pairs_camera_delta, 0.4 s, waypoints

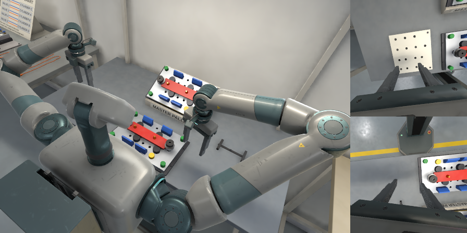R 77 120 870, -10 70 71, -70 -55 46, 80. L -455 -170 1074, -9 70 71, 85 42 -31, 66. Base. Camera 867, 9 -70 -71

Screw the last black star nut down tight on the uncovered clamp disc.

done
